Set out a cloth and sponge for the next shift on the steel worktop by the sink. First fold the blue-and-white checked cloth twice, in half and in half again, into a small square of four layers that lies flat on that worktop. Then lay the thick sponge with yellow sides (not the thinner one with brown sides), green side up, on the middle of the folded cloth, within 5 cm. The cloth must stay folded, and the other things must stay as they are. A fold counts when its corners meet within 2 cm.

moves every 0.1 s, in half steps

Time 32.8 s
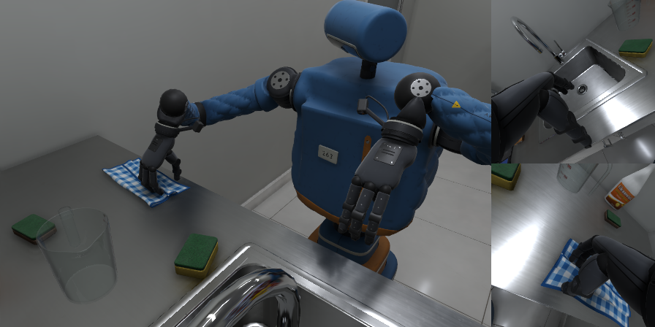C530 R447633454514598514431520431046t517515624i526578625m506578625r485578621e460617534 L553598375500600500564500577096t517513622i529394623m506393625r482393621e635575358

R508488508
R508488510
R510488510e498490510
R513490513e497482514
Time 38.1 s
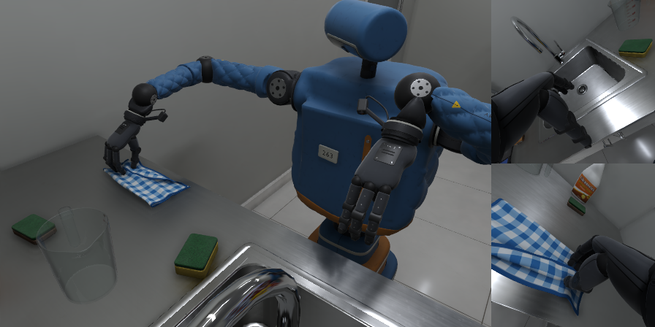C530 R412636479500600499430499428021t517528624i525565625m506565625r486565621e468587565 L553598375500600500564500577096t517513622i529394623m506393625r482393621e635575358

R498504498t501513496i499493498m500495499r501494500
R497504497t503526491i499487495m500492497r500495500
R497504497t503527490i499486495m500492497
Rt502516494i499491497m500496498r500498500
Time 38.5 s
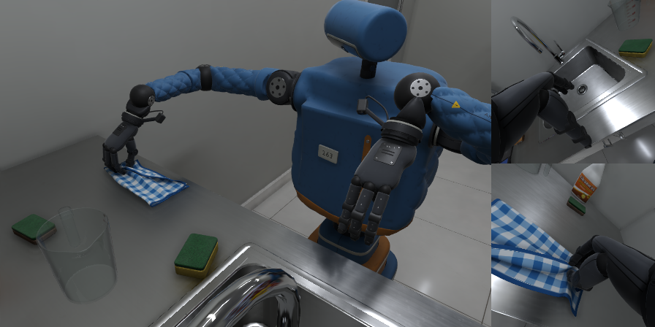C530 R410636478500600500430500428001t518541620i525558623m506559623r486559621e467593563 L553598375500600500564500577096t517513622i529394623m506393625r482393621e635575358

Rt501510496i499494498m500497499r500498500
Rt500506498i500495499m500498500r500498500
Rt500502500i500497500r500498500
Rt500500501i500499501m500499501r500498500
Rt500498501r500498500
Rt500498501r500498500
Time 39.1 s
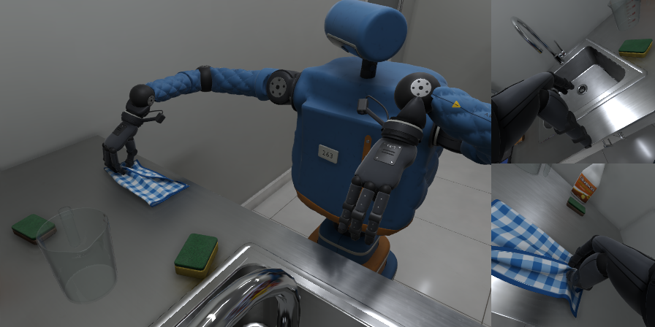C530 R410636478500600499430499428002t518539622i524557624m506558624r487556621e467594563 L553598375500600500564500577096t517513622i529394623m506393625r482393621e635575358

R503502503t500497501i500501500
R503496503502500498500t499492502i501506501m500506501r499506501
R503492505503500497500t499484502i501515501m500514501r499516501
R505492505505500497500t499480501i502519501m500515500r498520500
